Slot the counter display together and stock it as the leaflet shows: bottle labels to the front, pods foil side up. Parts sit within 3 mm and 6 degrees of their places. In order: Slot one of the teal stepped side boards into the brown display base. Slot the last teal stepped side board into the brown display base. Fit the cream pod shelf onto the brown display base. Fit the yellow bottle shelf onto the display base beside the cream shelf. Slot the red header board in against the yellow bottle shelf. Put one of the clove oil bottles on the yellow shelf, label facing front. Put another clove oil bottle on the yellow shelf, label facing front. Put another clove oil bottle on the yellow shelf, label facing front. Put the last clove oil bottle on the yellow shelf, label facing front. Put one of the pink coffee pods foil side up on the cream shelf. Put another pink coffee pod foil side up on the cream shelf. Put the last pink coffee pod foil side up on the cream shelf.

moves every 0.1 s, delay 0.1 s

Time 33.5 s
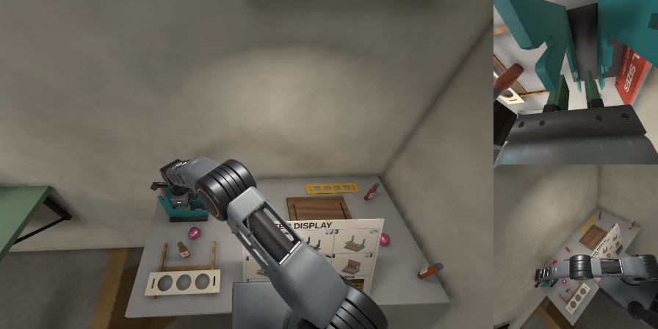C547 R439686364500600500497500600028e488591313

R501526499
R501531499
R500526499500500500500
R500515499
hold
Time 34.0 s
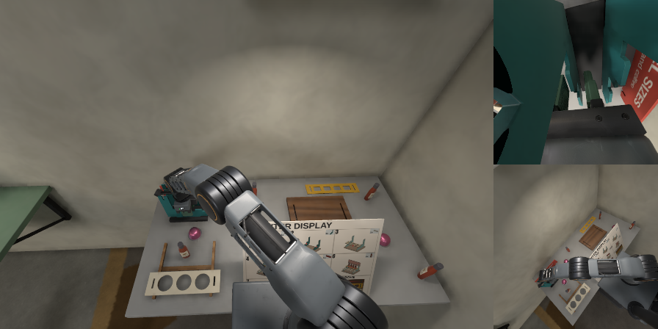C547 R439698364500600499497501600028e487598315

hold
R501500500500500500472
hold
hold
hold
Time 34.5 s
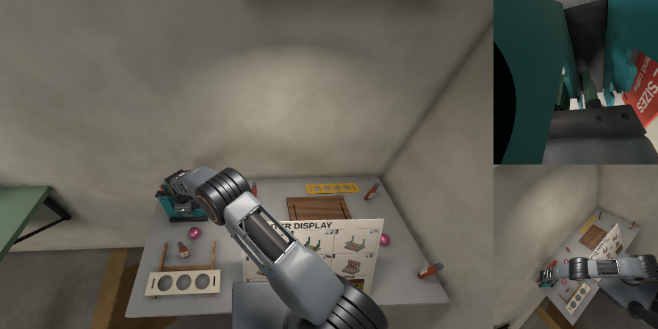C547 R439699364500600500497500600019e486599315

hold
hold
hold
hold
R500488500
R502476500500501500500
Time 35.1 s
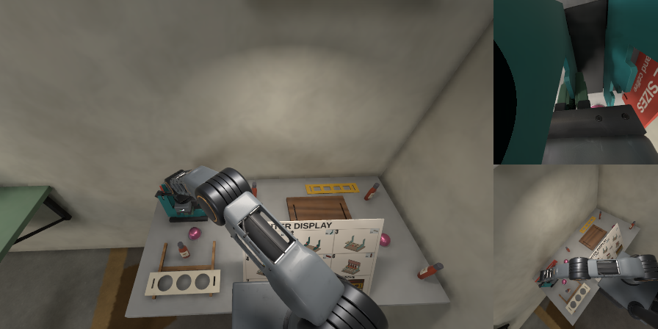C547 R439699364500600500497500600004e486599315

R514468501500504500500
R530468501500508500500
R543475501499512500500
R551484500499514499500
R555490500500515499500
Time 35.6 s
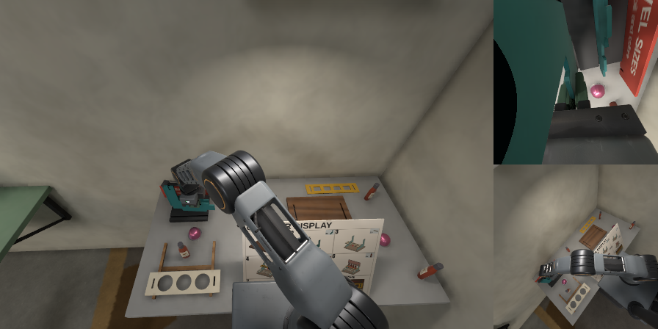C547 R450685364500600500509500600004e494583314

R556492501500515500500
R556494501500515500500
R556496501500515499500
R556497500500515499500
R556497500500516500500
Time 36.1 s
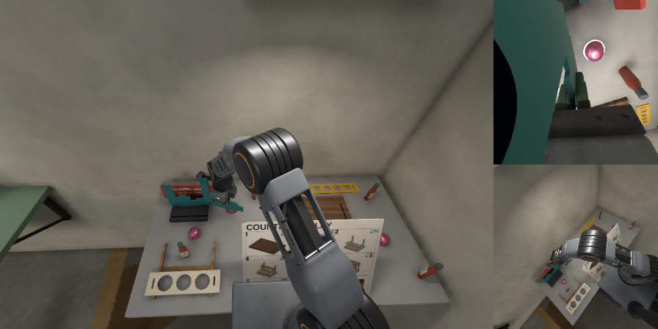C547 R480681364500600500536500593004e509570314

R556498500499516500500
R557499500499515499500
R556499501500515499500
R556499501500515499500
R556499501500515500500
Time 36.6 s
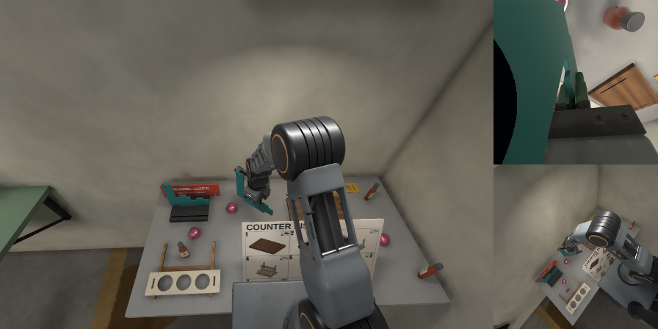C547 R511680364500600499561501579004e525564314

R556500501500515500500
R556500501500516499500
R556500500500516499500
R556501500500515499500
R556501501500515499500
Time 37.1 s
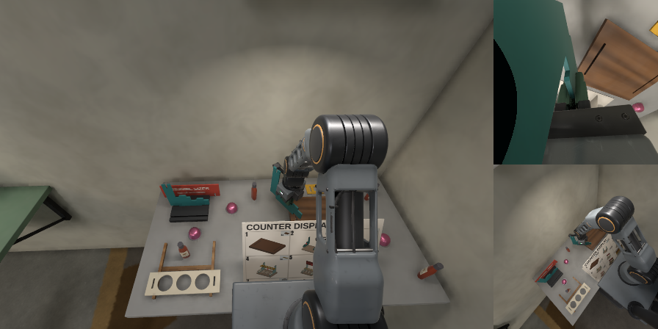C547 R541680364499600499582501558004e541562315

R556501501500515499500
R556502501500515500500
R556502501500515500500
R556503501500515499500
R555504501500515499500
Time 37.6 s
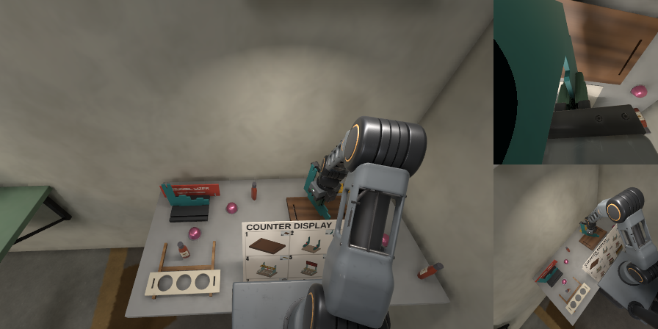C547 R569681364499600499594501535004e557565315

R556505501500515499500
R554509501500515500500
R549513501500514500500
R531520500500509499500
R512524500
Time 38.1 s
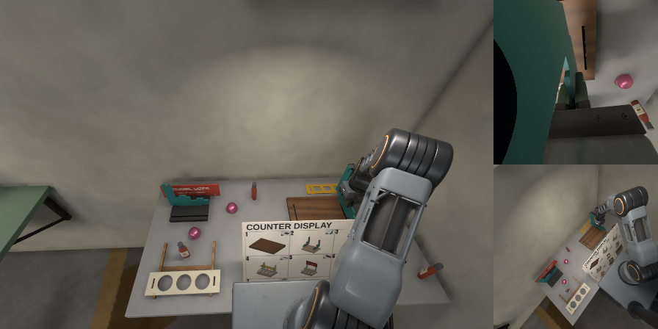C547 R598684364499600499600501507004e572573315

R501517500
hold
hold
hold
R500500501
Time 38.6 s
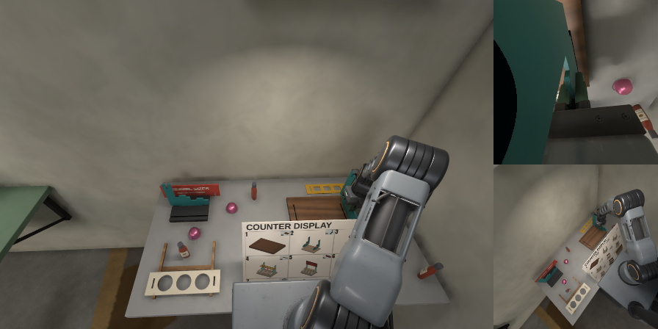C547 R604692364500600499600500502004e575578317

hold
hold
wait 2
R499501502
R499503502
R500504501
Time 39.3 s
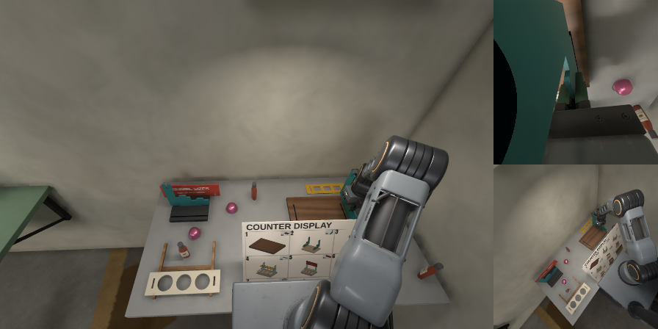C547 R604692365500600499600500502004e575579317

R500505500
R500505500
R500505500
R500506500
R500506500
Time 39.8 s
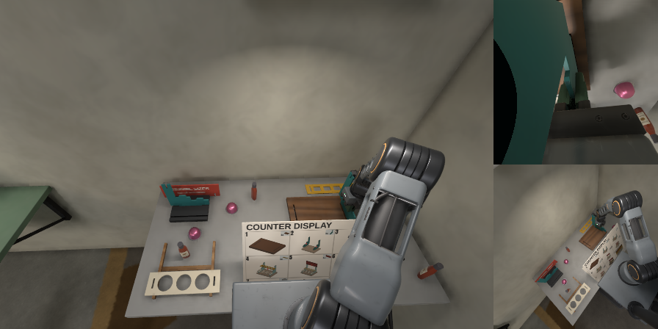C547 R604694365500600499600500502004e575581318

hold
R500501500
R500501500
R500502500
R500503500
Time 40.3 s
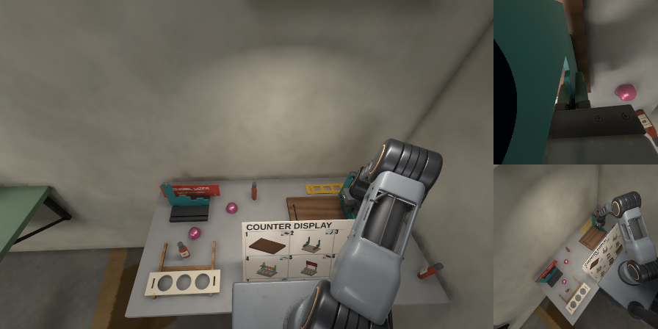C547 R604696365500600499600500502004e575582319

R500505500
R500506500
R500505500
R500505500
R500505500
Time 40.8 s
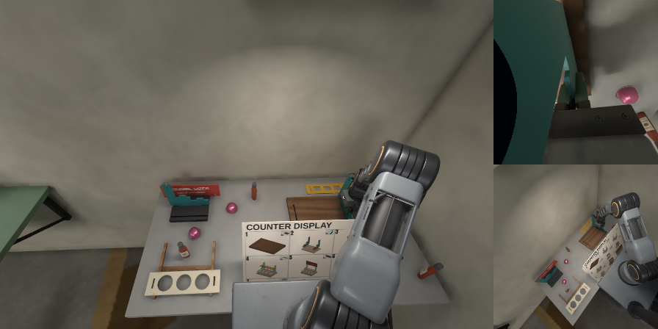C547 R604699365500600499600500502004e576584320

hold
R500500500
hold
hold
hold
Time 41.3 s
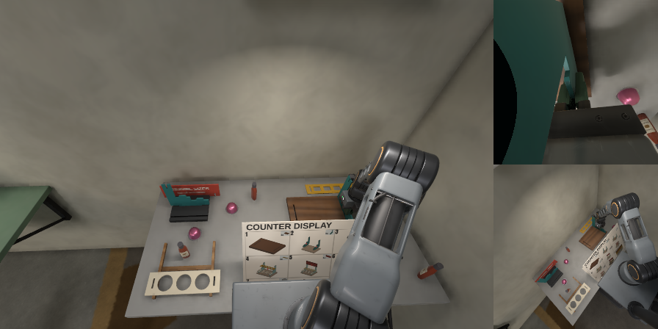C547 R604700365500600499600500503004e576584320

hold
hold
R500500500500500500521
hold
hold
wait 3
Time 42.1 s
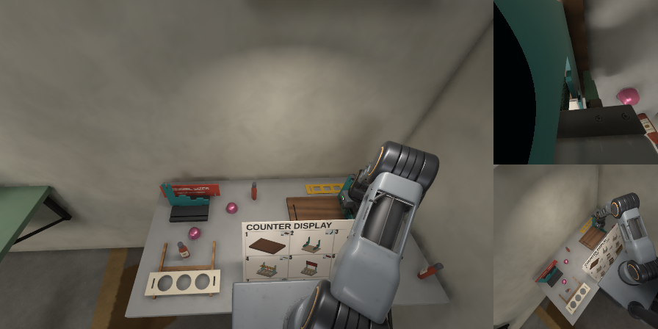C547 R604700365500600499600500503025e576584320

hold
hold
R500489500
R499476500
R496465501500499500500
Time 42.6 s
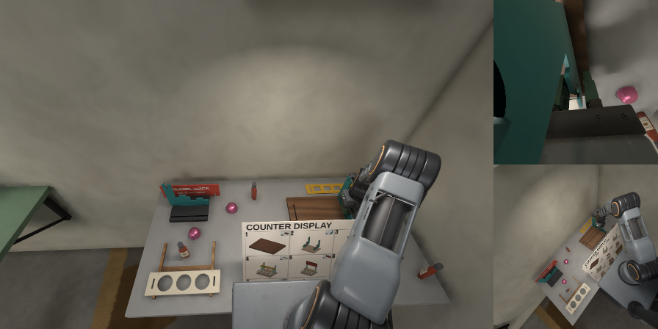C547 R603696365500600499600500503025e576583319

R489461502500497500500
R472469502499492500500
R455482503499488500500
R447490504500486500500
R446493504500485500500
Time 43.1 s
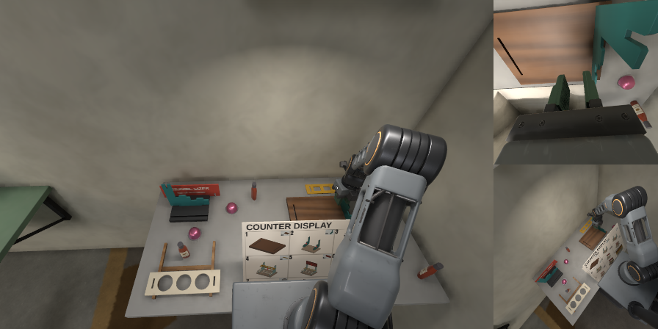C547 R592682366501600499599500513025e567570315

R447494504500485501500
R447495504500485501500
R446496504500485500500
R446497504500485500505
R447497504500486501500
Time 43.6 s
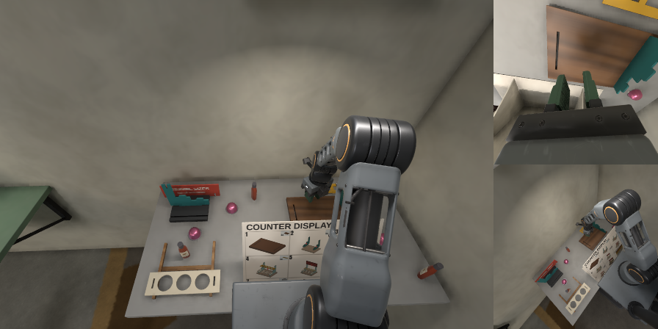C547 R563679368501600499592499540025e551564315

R447497504500486501500
R446498504500485501500
R446498504500485500500
R446498504500485500500
R446498504500485501500
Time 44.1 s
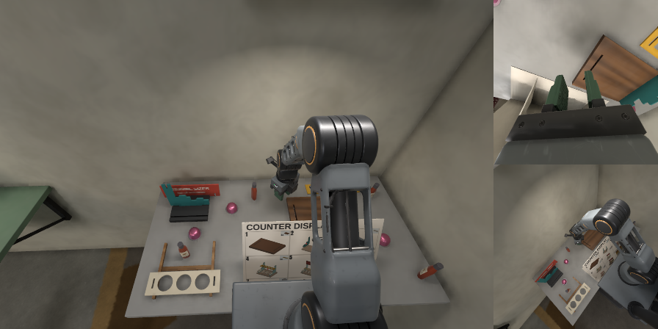C547 R531677370501600500575499566030e536563316

R446498503499485501500
R447498504500486501503
R446499504500486500500
R445499504500485500500
R446499504500485501500
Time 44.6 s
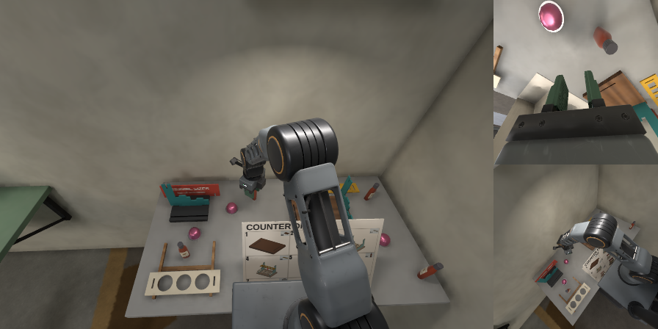C547 R501676372501600499554500584030e522566316

R447499504500485501494
R447500504500485501500
R446501504500486501500
R446501504500486500500
R447501504500485500500
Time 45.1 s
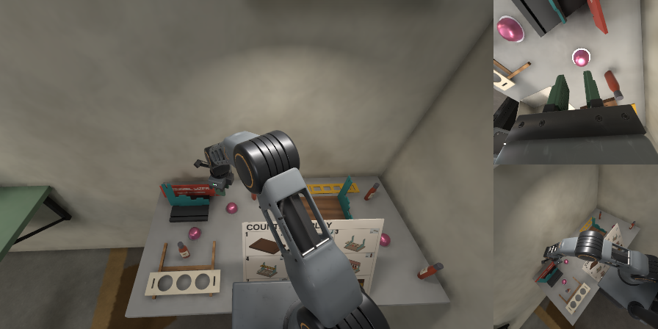C547 R472676375501600499529500596027e507574317

R447502504500485501500
R447504504500485501500
R448508503500486501500
R453513503500487501500
R472519502501492500500
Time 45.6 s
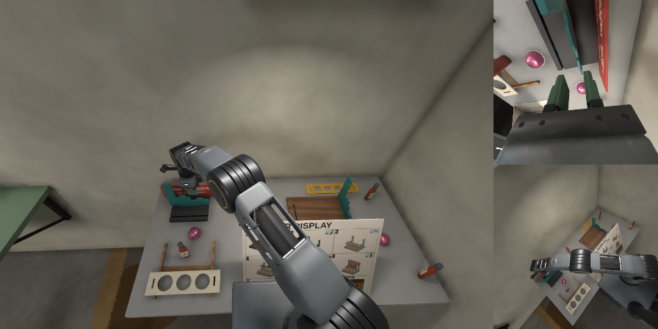C547 R443678376501600499502501600027e493591318

R490523501
R499516501500500501500
hold
hold
hold
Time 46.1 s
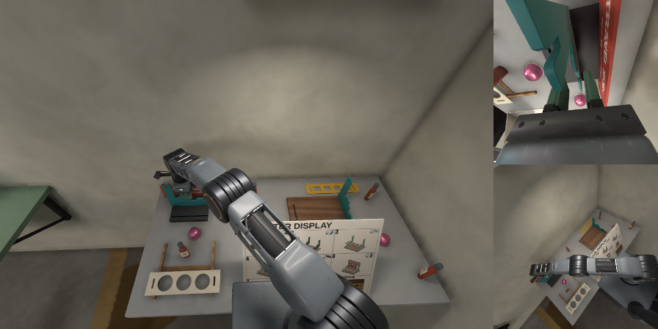C547 R438686377501600499497501600027e489603318

R501500500
hold
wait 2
R500507501
R500516501
R501524501500501500500
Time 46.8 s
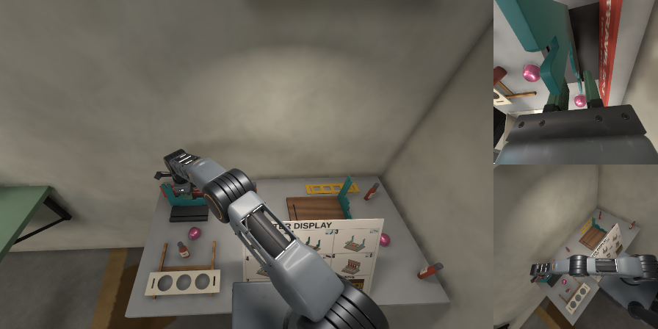C547 R438688377501600499497501600027e489604319

R501525501
R501522500
R500516500
R500509500
hold
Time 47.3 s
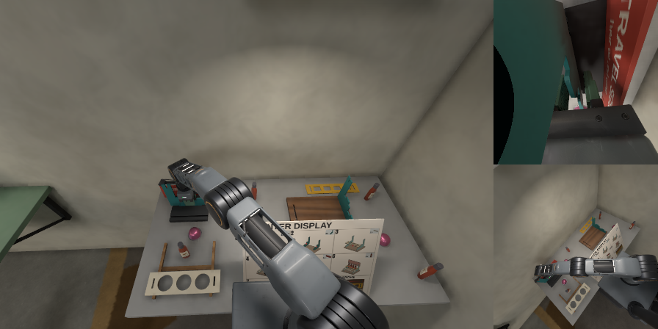C547 R439699377501600499498501600027e488613320

hold
R500500500500500500472
hold
hold
hold
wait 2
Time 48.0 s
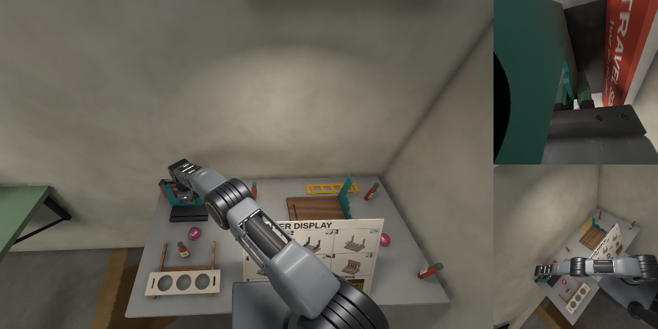C547 R438699377500600499498501600007e488614320

hold
hold
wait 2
R500489500
R503477499500501500500
R514469498500505500500
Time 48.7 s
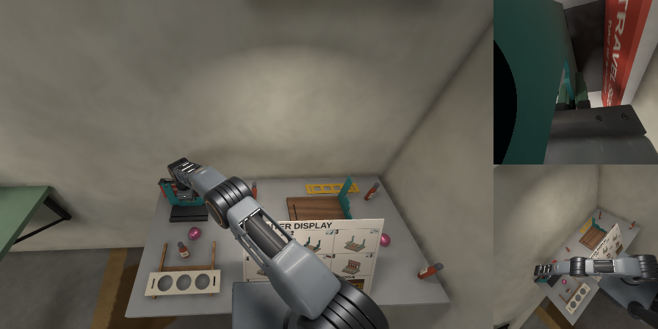C547 R439696377500600500498500600004e489612319

R528469497500511500500
R540473496500516500500
R548479494500519499500
R551483494499520499500
R551484494499521500500
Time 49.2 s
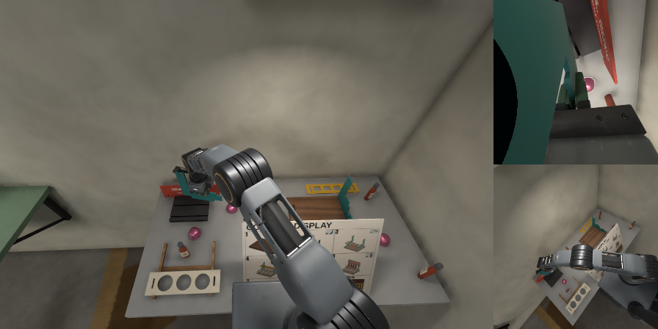C547 R457682375501600500524500597004e497588318

R553485494499521500500
R553486494500521499500
R552488494500521499500
R552488494499521500500
R553488494499521500500
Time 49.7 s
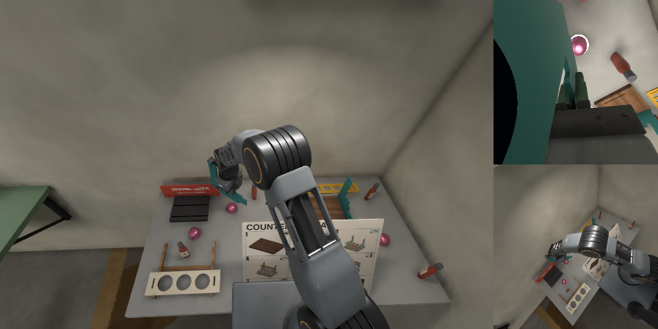C547 R483676372500600500556500583004e511570315

R553489494500521499500
R553490494500521499500
R553491494500521500500
R554493494499521500500
R554496494499521499500
